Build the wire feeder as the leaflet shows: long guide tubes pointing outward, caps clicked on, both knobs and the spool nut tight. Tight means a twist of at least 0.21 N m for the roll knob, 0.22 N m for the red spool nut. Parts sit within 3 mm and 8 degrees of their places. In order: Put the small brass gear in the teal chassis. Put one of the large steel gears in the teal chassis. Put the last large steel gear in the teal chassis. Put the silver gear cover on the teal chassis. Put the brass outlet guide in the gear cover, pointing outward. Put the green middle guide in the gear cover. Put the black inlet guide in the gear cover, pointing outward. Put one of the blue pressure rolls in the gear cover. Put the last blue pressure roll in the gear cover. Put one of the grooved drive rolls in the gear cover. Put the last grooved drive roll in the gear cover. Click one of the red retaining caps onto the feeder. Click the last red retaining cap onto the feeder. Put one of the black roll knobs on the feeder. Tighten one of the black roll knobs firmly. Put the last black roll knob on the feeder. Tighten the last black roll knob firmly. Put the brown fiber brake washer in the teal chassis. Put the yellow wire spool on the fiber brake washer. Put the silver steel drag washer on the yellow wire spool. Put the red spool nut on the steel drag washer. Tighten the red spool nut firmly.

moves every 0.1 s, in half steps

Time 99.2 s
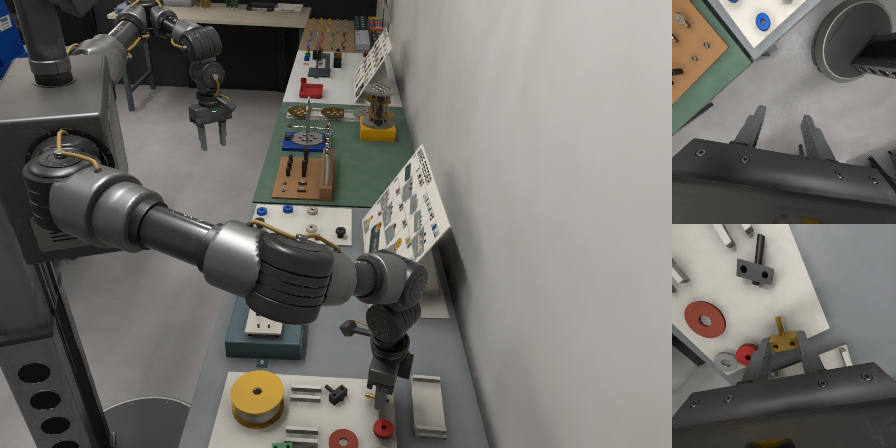C534 R527711412500600500531500595036e485611379 L414669598500600500422500437050e368585633

R500432500e497456489
R497420501500498500500
R487414508500488500500
R472422516499478502500
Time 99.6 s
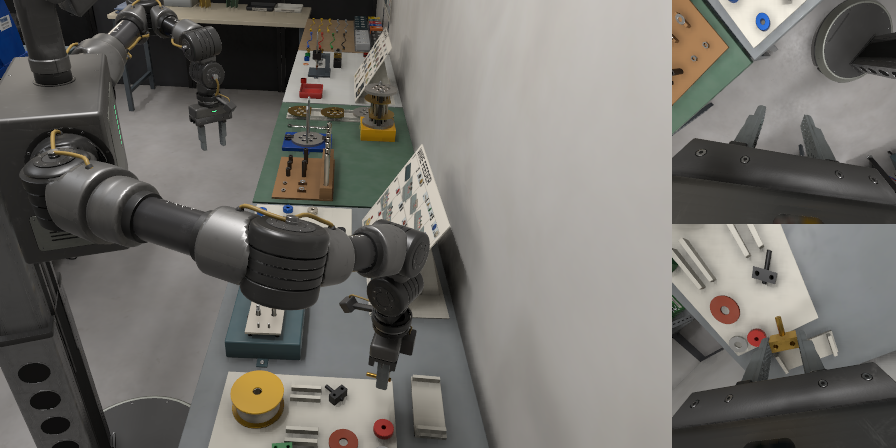C534 R526695412501600500528500596036e483602375 L414669598500600500422500437050e368585633

R464444522499468502500
R459468525499464502500
R457486524499462502500
R457496524502464501500
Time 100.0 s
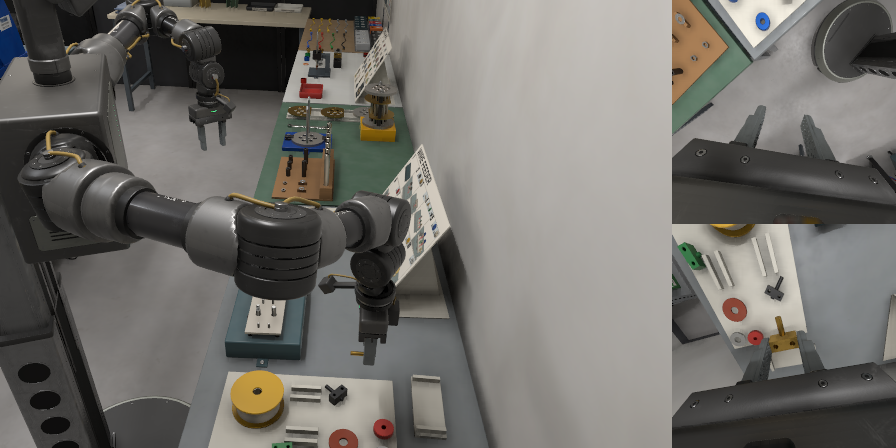C534 R517687417500600500503500600036e482597373 L414669598500600500422500437050e368585633

R459498525502464501500
R457498524500464500500
R456498526500462500500e502490507
R458498527500462500500
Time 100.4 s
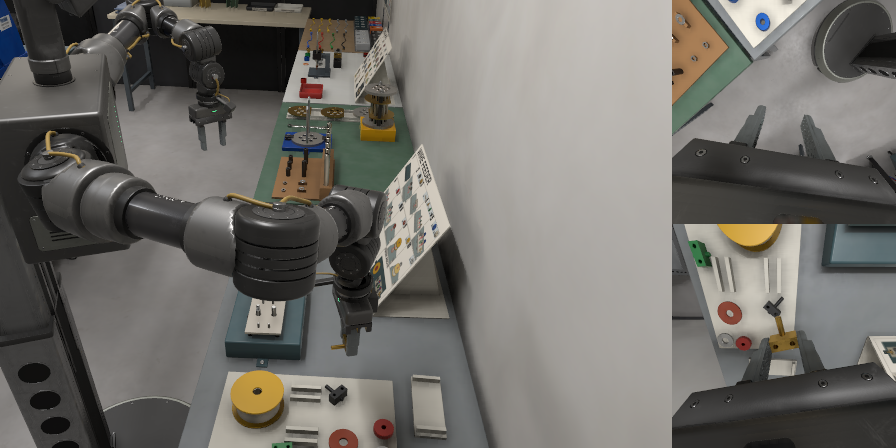C534 R508687423501600500476500597036e482596373 L414669598500600500422500437050e368585633

R457498524499462502500
R457500524499464502500
R457500524502464501500
R457498524502462501500
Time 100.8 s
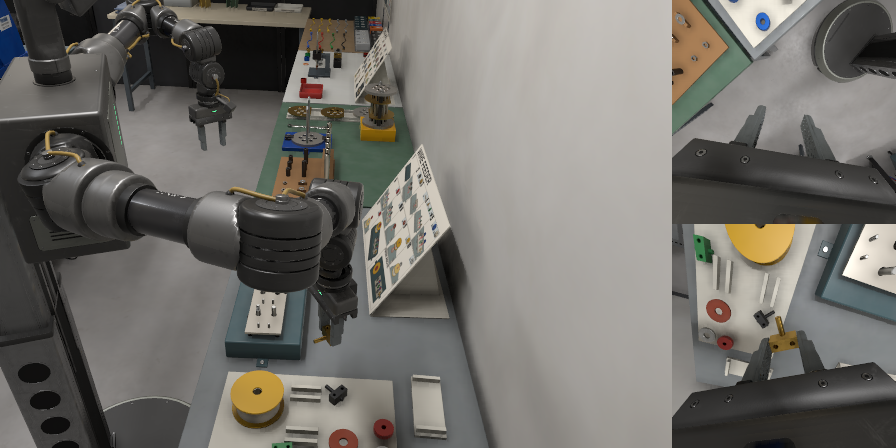C534 R499686428500600500450500587036e483595375 L414669598500600500422500437050e368585633

R457498524500462500500
R456500526500464500500
R456500526499464502500
R457500524499462502500
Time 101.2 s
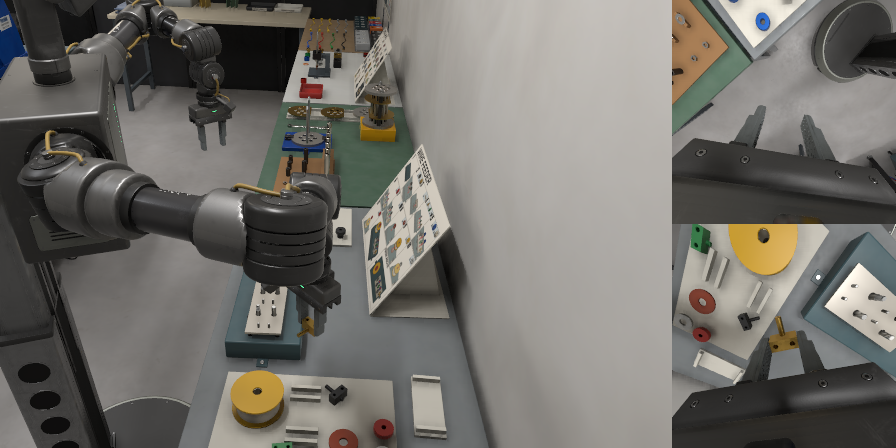C534 R491686433500600500430500572036e484595378 L414669598500600500422500437050e368585633

R457500524500462500500e511492526
R457500524500464500500
R459498525500464500500
R459500525500464500500
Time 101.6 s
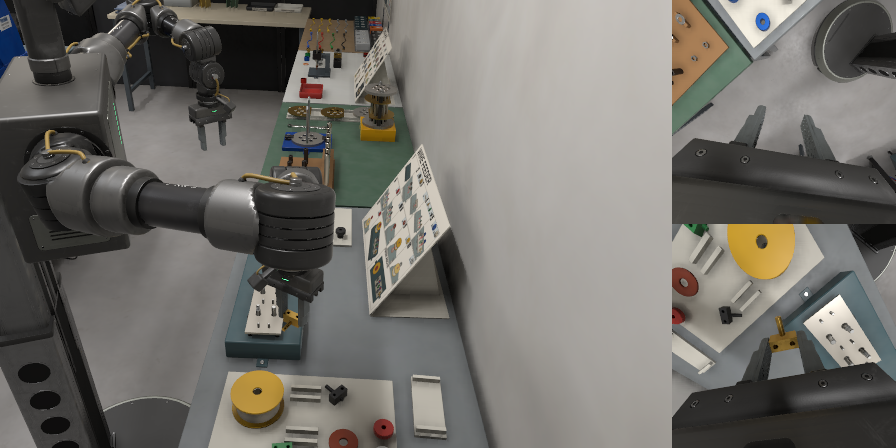C534 R481686439500600500412500547036e487594384 L414669598500600500422500437050e368584634

R459500525500464500500
R457500524501462503500
R457502524501464503500
R459506523500466500500
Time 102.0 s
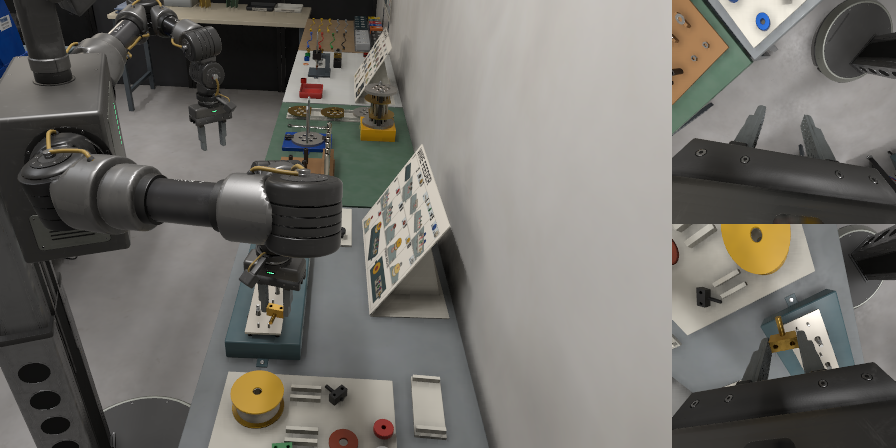C534 R472687444500600500402499521036e489595391 L414669598500600500422500437050e368584634

R464514522500468500500
R471522518500474500500
R484526510500486500500e507516525
R493526502
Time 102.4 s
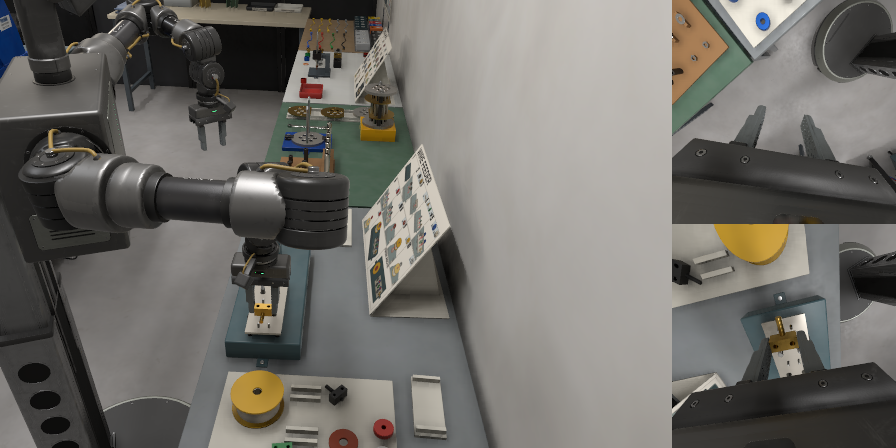C534 R466691448500600500400500502036e492598399 L414669598500600500422500437050e368584634

R500522500
R501518498
R500514500
R500512500
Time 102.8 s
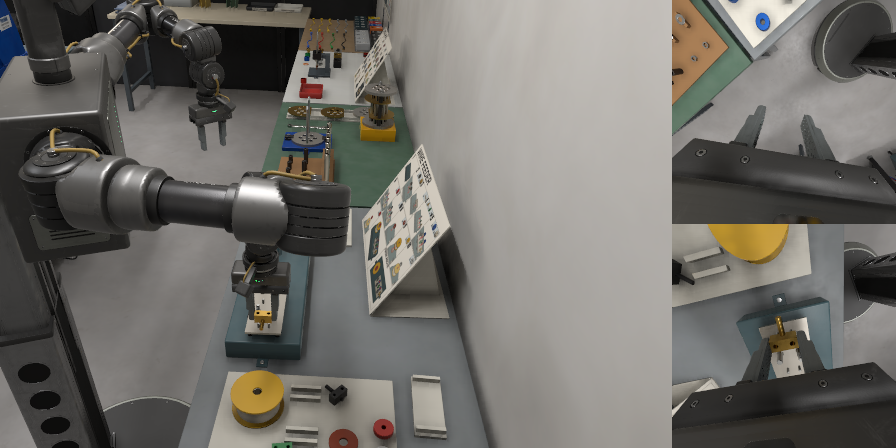C534 R466695448500600500400500502036e492601400 L414669598500600500422500437050e368584634

hold
R498502499
hold
hold
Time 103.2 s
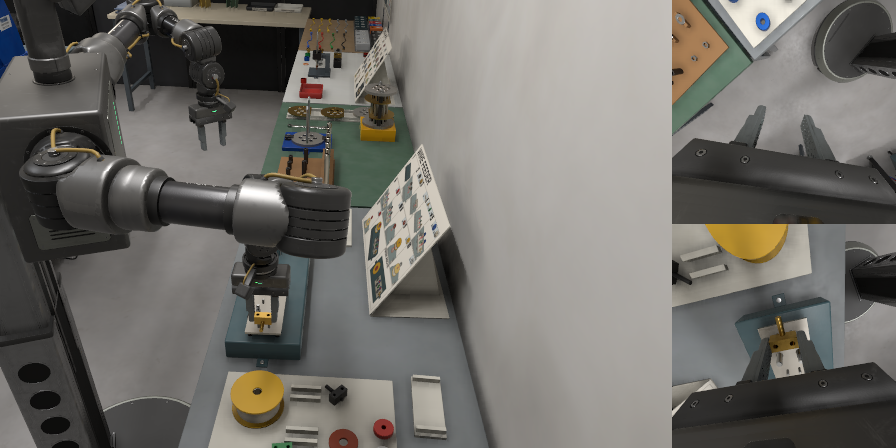C534 R466696448500600500400500502036e492602400 L414669598500600500422500437050e368584634

hold
R499502502500498500500
R499504502
R499508502
R500510500
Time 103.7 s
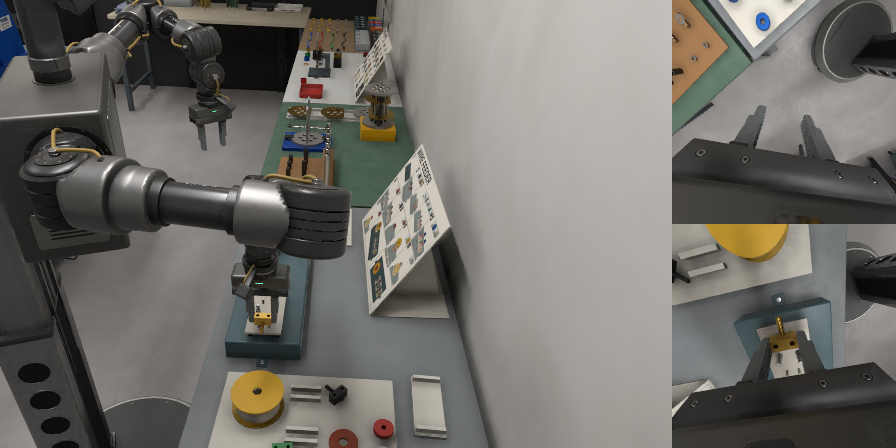C534 R466697448500600500400500502036e492603400 L414669598500600500422500437050e368584634

R500512500
R500512500
R500510500
R500508500
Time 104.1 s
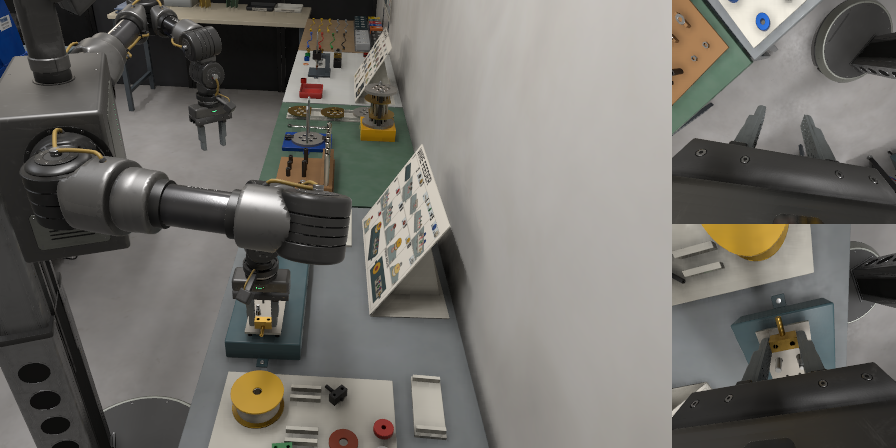C534 R466700448500600500400500502036e492606400 L414669598500600500422500437050e368584634

hold
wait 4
R500500500500500500515
R500500500500500500511
hold
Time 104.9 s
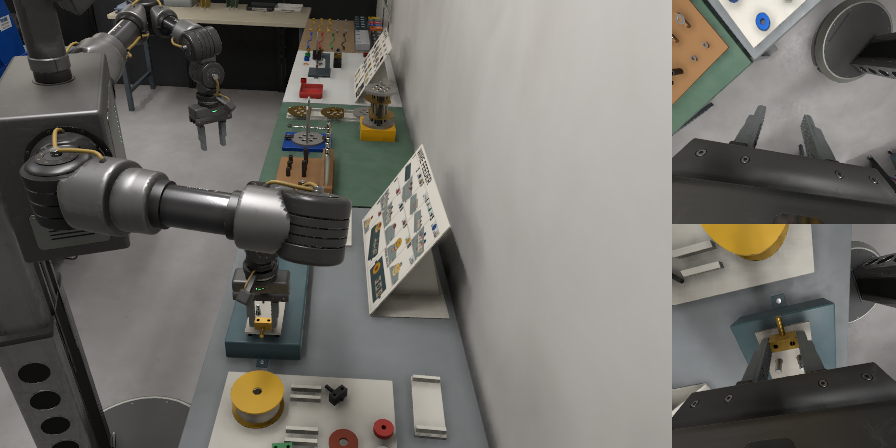C534 R466700448500600500400500502036e492606400 L414669598500600500422500437050e368584634

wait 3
R498500499
hold
hold
R500500500
hold
hold
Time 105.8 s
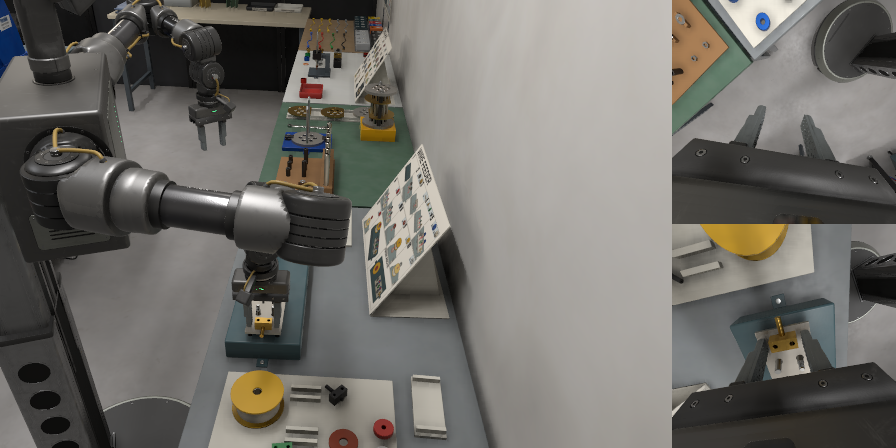C534 R466701448500600500400500502047e492606400 L414669598500600500422500437050e368584634

R500490500
R500478500
R501466498
R500460492
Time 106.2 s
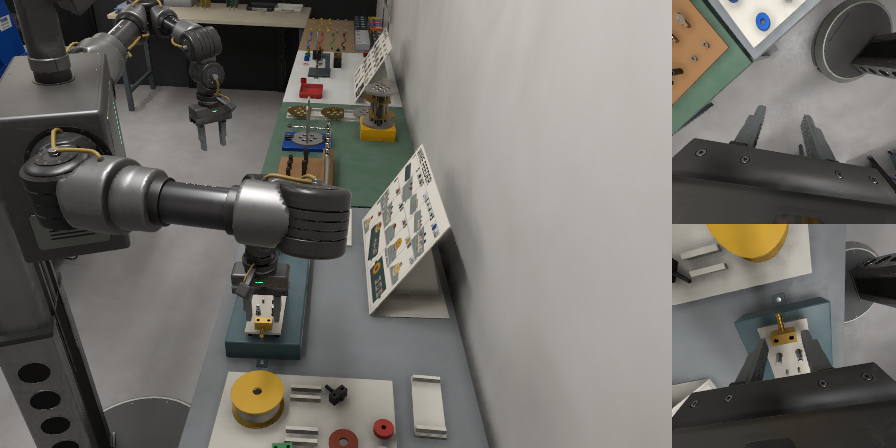C534 R466695448500600500400500502047e492603400 L414669598500600500422500437050e368584634

R506460473500498500500
R512466449e481454440
R517478424500496500500e470456413
R521490406500496500500
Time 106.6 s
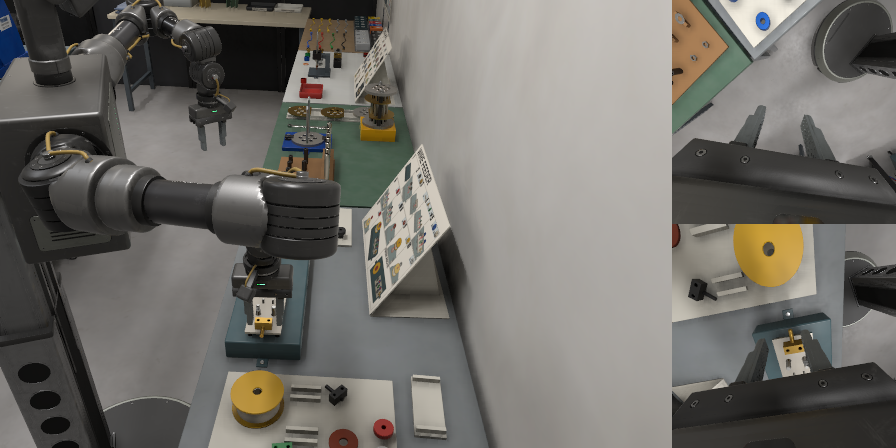C534 R469689436500600500400500499047e488594388 L414669598500600500422500437050e368585633

R523496400500496500500
R523500398500496500504
R525502401500496500500e431506393
R522502402498496499500
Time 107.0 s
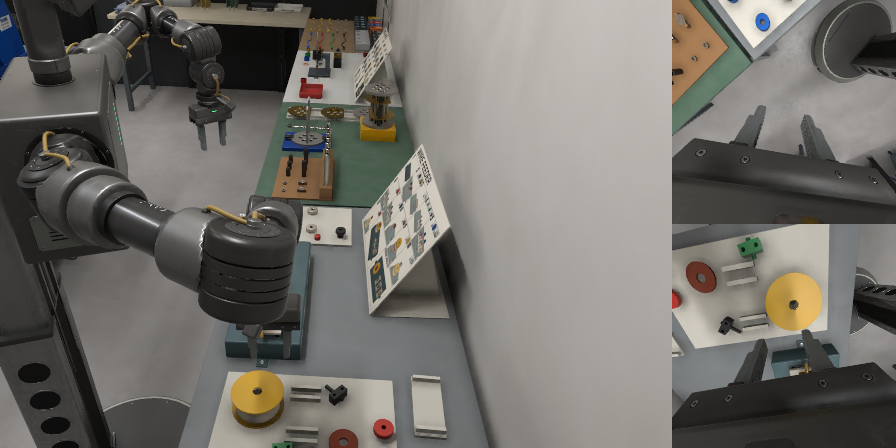C534 R474689415500600501400500496051e475595362 L414669598500600500422500437050e368585634

R522500402498494499500
R522502402498494499497
R524508403500496500500
R523518407500496500500
